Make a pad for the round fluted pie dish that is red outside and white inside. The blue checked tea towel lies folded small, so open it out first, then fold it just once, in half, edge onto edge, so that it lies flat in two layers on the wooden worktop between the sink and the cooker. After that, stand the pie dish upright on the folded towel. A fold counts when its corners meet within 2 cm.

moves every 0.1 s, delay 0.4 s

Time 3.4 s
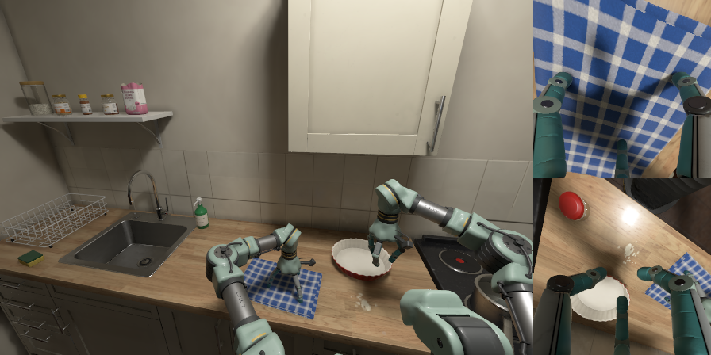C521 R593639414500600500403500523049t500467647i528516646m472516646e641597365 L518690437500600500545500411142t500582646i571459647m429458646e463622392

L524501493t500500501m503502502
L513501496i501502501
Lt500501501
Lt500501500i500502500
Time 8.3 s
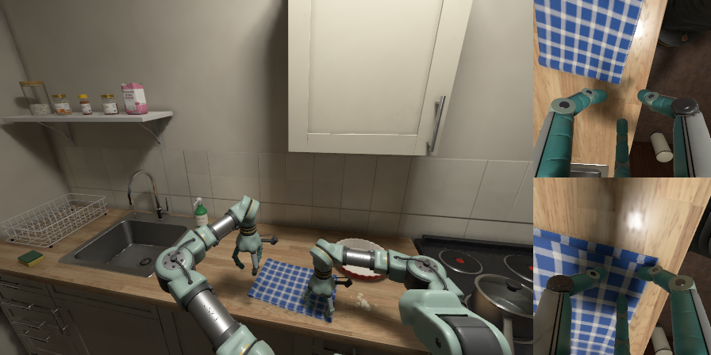C521 R544689411500600500441500420049t500467647i528516646m472516646e606627378 L481654425500600500540500408049t500533646i528483647m472484646e440606369

Rt500505500i496498500m504498500
Rt500504500m504498500
Rt500504500i496498500m504498500
Rt500504500m504498500
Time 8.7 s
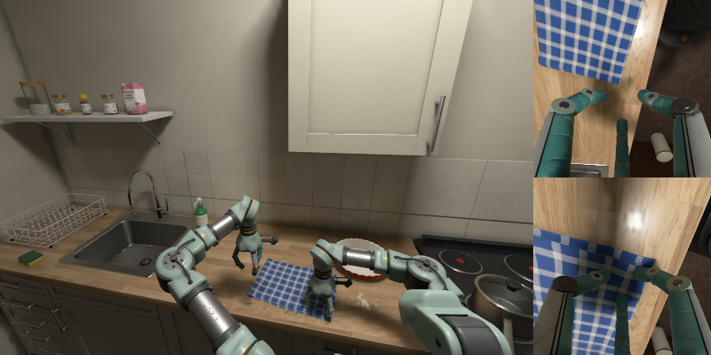C521 R544689411500600500441500420040t500473646i525514646m476514646e606627378 L481654425500600500540500408049t500533646i528483647m472484646e440606369

Rt500504500i496498500m504497500
Rt500504500i496498500m504497500
Rt500504500i496498500m504497500
Rt500504500i496498500m505498500
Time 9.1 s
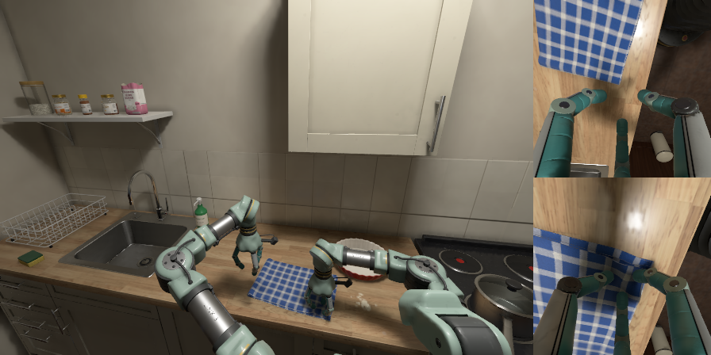C521 R544689411500600500441500420031t500478646i522513646m480512647e606627378 L481654425500600500540500408049t500533646i528483647m472484646e440606369

Rt500505500i496498500m505498500
Rt500505500i496497500m505497500
Rt500505500i496497500m505497499
Rt500505500i495497500m506497499
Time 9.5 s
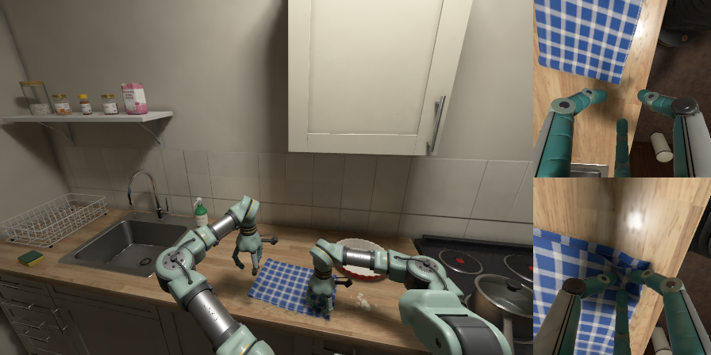C521 R544689411500600500441500420021t500484646i518511646m484509647e606627378 L481654425500600500540500408049t500533646i528483647m472484646e440606369

Rt500505500i495497500m506497499
Rt500505500i495497500
Rt500505500i495497500m505498500
Rt500505500i494497499m505498500
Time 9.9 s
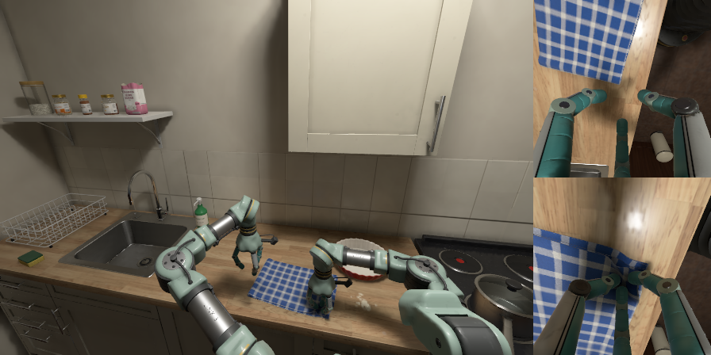C521 R543689411500600500441500420012t500489647i515509647m488506647e606626378 L481654425500600500540500408049t500533646i528483647m472484646e440606369

Rt500506499i498499499m505497499
R500500499t500506499m507496499
Rt500506497i492495496m507496496
R500500498t500511494i486491493m513492492
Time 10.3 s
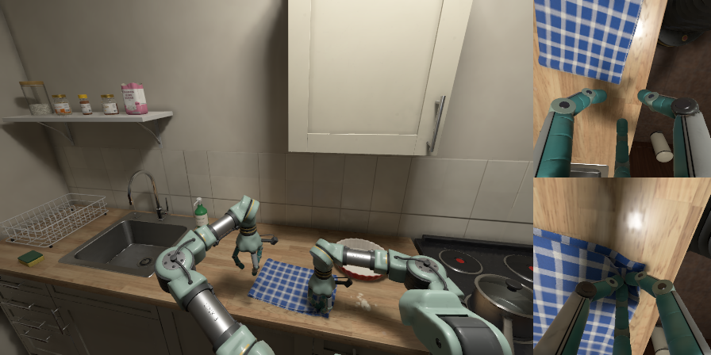C521 R544689411500600500441500420003t500493647i512507648m492504647e606626378 L481654425500600500540500408049t500533646i528483647m472484646e440606369

Rt500516490i480488488m519488486
Rt500517490i479488488m520488486
hold
hold
hold
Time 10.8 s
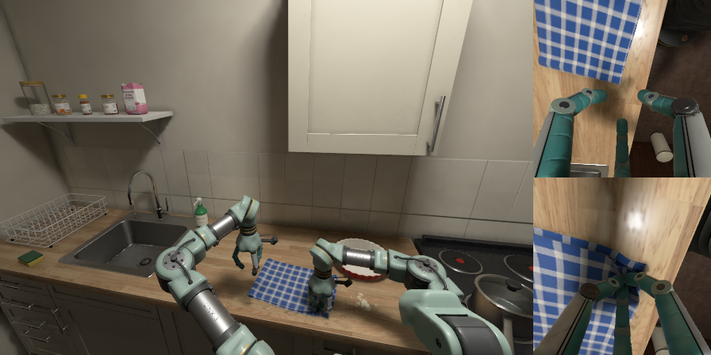C521 R543689411500600500441500420000t500494648i511506647m495504648e606626378 L481654425500600500540500408049t500533646i528483647m472484646e440606369

R502492502 L502499499
R504479508501500501500 L503499498
R508467518503500502500e502486498 L507501497
R511462527505501505500 L513503494
R515464536507501508500 L521507492
R518468544510502512500 L529510489
R520470549512502514500 L533512488
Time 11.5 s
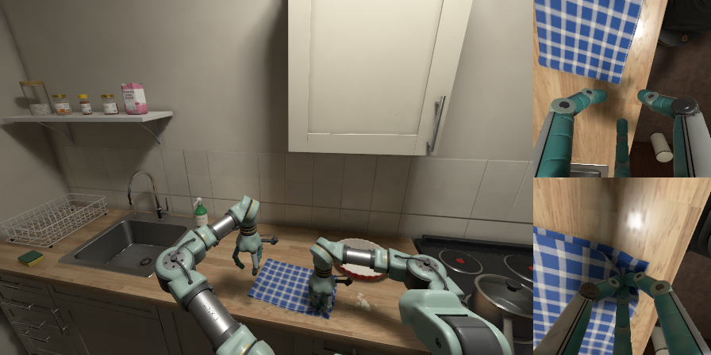C521 R544686413499600500441500420000t500495648i510506648m496504648e607623378 L481654425500600500540500408049t500533646i528483647m472484646e440606369

R521472552513502515500 L535513487
R521473552513503514500 L536513487
R520474549512503514500 L537514487
R516477542511502512500 L541514488500500500500
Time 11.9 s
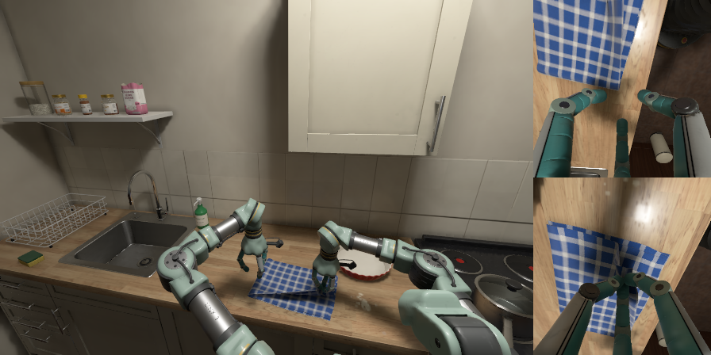C521 R548675424492599508440501420000t500494648i510506648m496504648e610620378 L487656423500600500540500408049t500533646i528483647m472484646e441607370

R513482532509502510500 L546514488
R509488520506501506500 L552515489
R505493509 L557516490
L560516490
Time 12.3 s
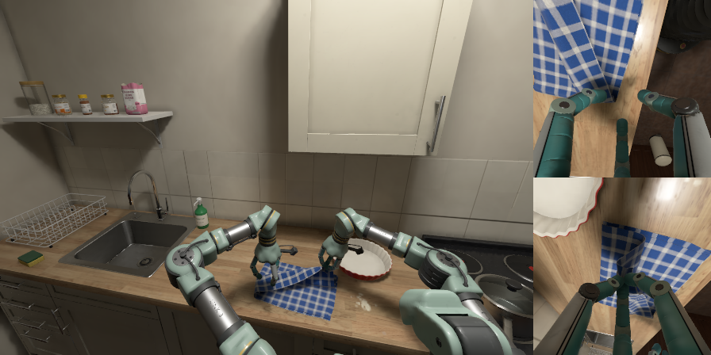C521 R556665444475594524437503423000t500494648i510506648m496504648e618621377 L500662418500600500540500408049t500533646i528483647m472484646e446609376

R500498499 L562516490
L562516490
L562516491
L551513492
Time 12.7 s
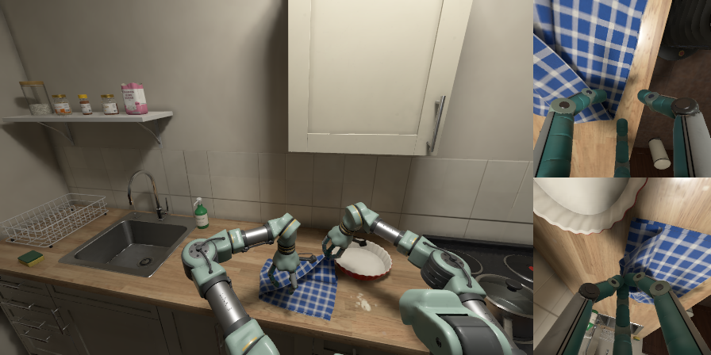C521 R559661452469590530436503424000t500494648i510506648m496504648e619621377 L515667415500600500540500408050t500533646i528483647m472484646e453610382

L532507494
hold
hold
hold
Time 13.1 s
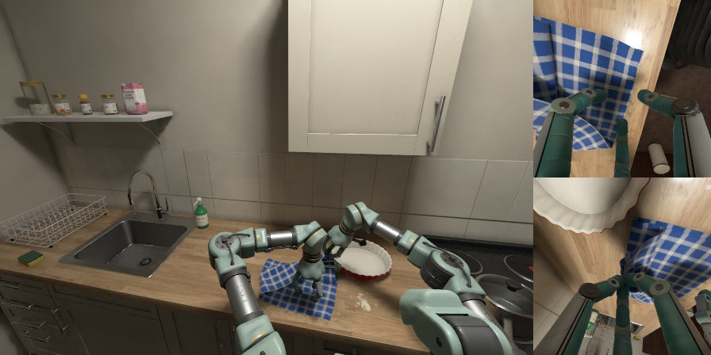C521 R558661452469590531436504424000t500494648i510506648m496504648e618621377 L536673411500600500540500408050t500533646i528483647m472484646e469612392

L500499499
hold
hold
R503499498 L502499500
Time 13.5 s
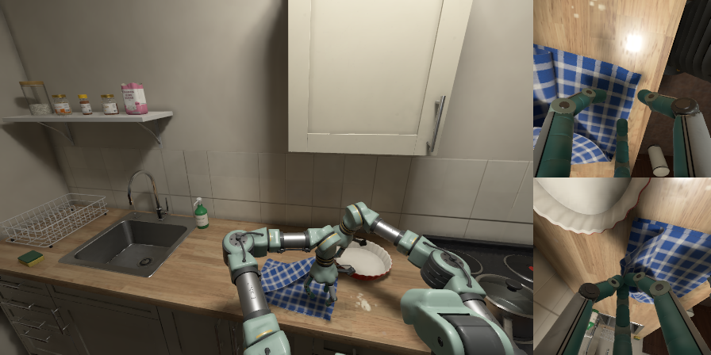C521 R558661452469590531436504424000t500494648i510506648m496504648e618621377 L544675410500600500540500408050t500533646i528483647m472484646e475613395

R503499498 L502499500
hold
hold
hold
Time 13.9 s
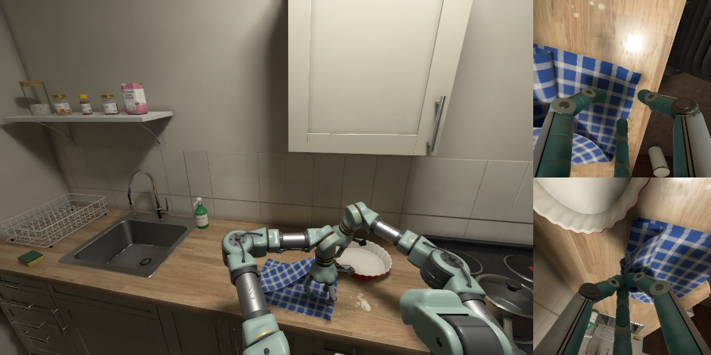C521 R558661452469590531436504424000t500494648i510506648m496504648e618621377 L544675410500600500540500408050t500533646i528483647m472484646e475613395

hold
L501513498
L501527498
L501535498
R501499498 L501530499
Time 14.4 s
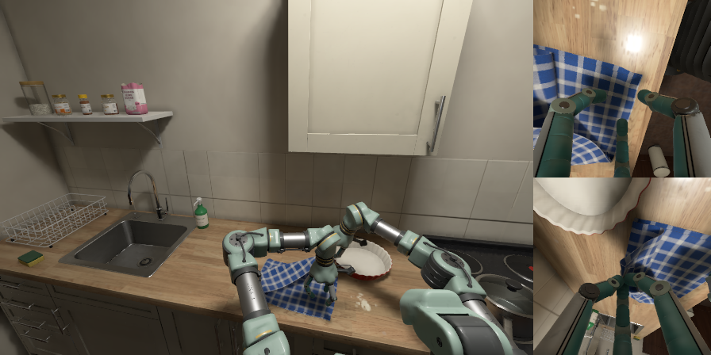C521 R559661452469590531436504424000t500494648i510506648m496504648e619621377 L544675410500600500540500408050t500533646i528483647m472484646e476613395

L501522499
L500516499
L500509498
hold
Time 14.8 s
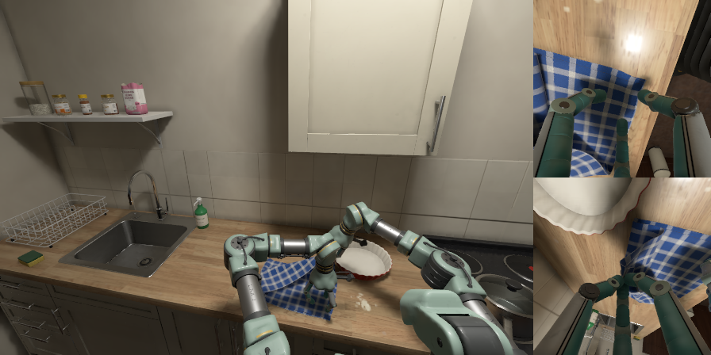C521 R559661452469590531436504424000t500494648i510506648m496504648e619621377 L544684410500600499540499408050t500533646i528483647m472484646e476617396

L501500499
hold
hold
Lt500496500i496502500m503502500
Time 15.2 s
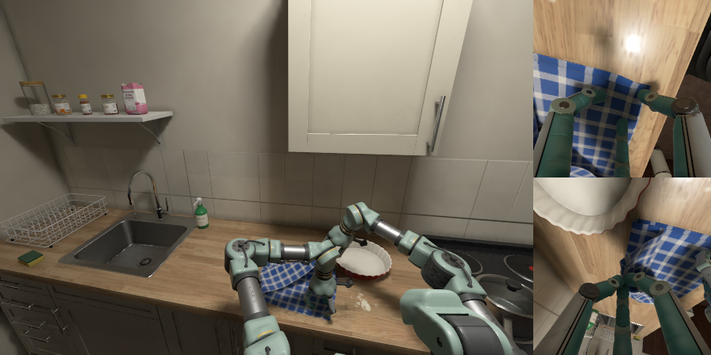C521 R559661452469590531436504424000t500494648i510506648m496504648e619621377 L544690410500600500540500408050t500533646i529483647m472484646e476621397

Lt500495500i496503500
Li496503500
Lt500495500i495503500m504502500
Lt500495500i495503500
Lt500495500i495503500m504502500
Lt500495500i495503500m504502500
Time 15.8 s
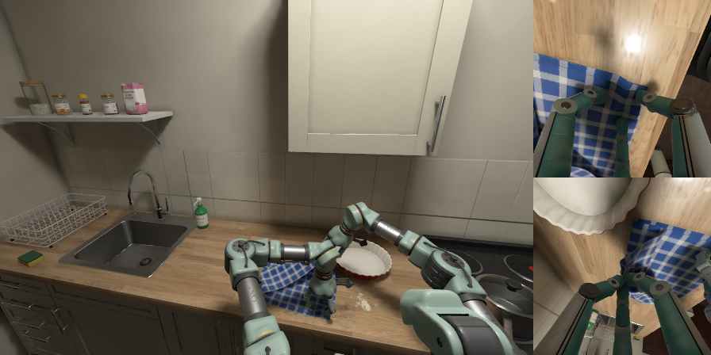C521 R559661452469590531436504424000t500494648i510506648m496504648e619621377 L544690410500600500540500408044t500530647i526485647m474485646e476621397

Lt500495500i495503500m504502500
Lt500495500i495503500m504502500
Lt500495500i495503499m504502500
Lt500495500i494503499m504503500
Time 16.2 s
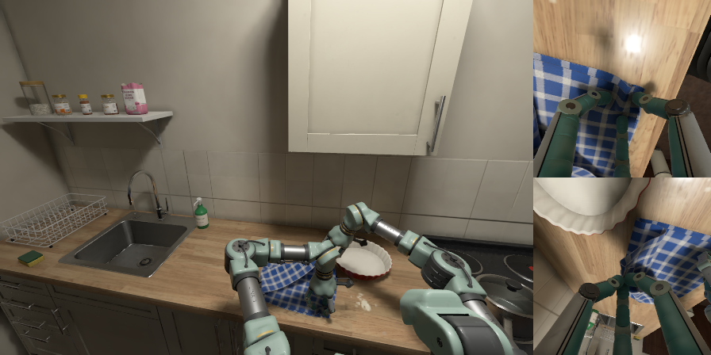C521 R559661452469590531436504424000t500494648i510506648m496504648e619621377 L544690410500600500540500408033t500524647i521488647m478487646e476621397

Lt500494499i494503499m504503500
Lt500494500i495503500m504503500
Lt500494500i495503500m505503500
Lt500495500i495503500m505503500
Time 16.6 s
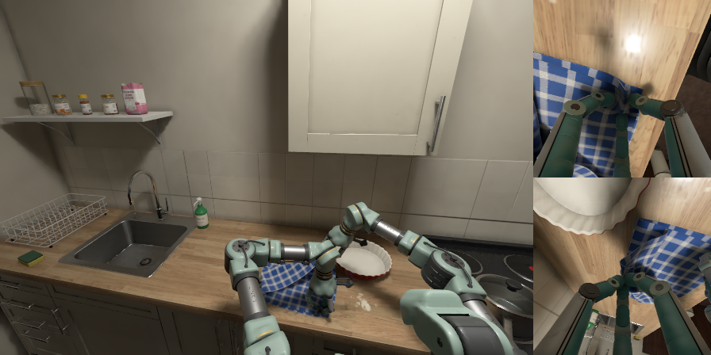C521 R559661452469590531436504424000t500494648i510506648m496504648e619621377 L545690410500600500540500408025t500519647i518490647m481489647e476621397

Lt500494499i494503499m505503499
Lt500493499i494504499m506503499
Lt500493499i493504499m506504499
Lt500494499i495504499
